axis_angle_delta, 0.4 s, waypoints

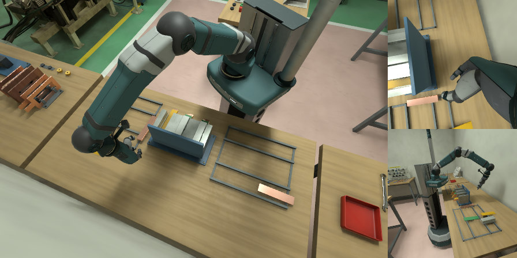R 572 13 181, -44 -58 -69, 8 74 -67, 24, tips 15 20 124, 15 74 126, 6 43 74. Base. Camera 575 398 842, -30 -40 -87, -80 60 -1

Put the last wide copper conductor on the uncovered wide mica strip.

position: -4.3 -9.1 -1.9; rotation: 0.48 0.62 0.62 28.6; gripper: 2.4; thumb: 0.0 0.0 0.0; index: 0.0 0.0 0.0; middle: 0.0 0.0 -0.1
base: 0.0 0.0 0.0
